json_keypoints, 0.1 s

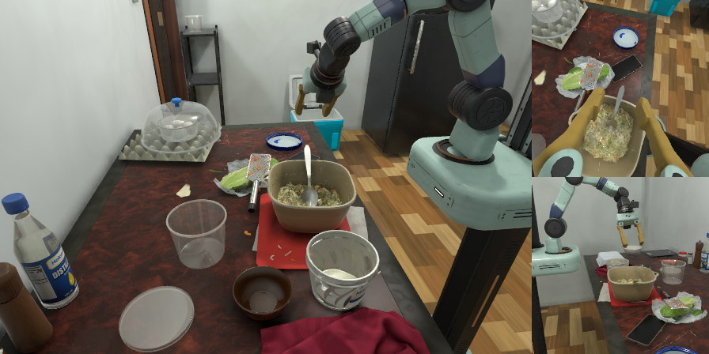R 349 -166 1016, 4 -62 -78, -99 4 -9, 50. Camera 534 583 1281, -8 -85 -51, -100 10 -1
{"arm": {"points": [344.0, -91.1, 1110.0, 383.9, -167.1, 1019.1, 314.6, -164.0, 1012.8]}}

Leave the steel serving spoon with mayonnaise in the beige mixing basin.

{"arm": {"points": [344.2, -91.7, 1110.9, 383.5, -168.1, 1020.2, 314.2, -164.8, 1014.1]}}
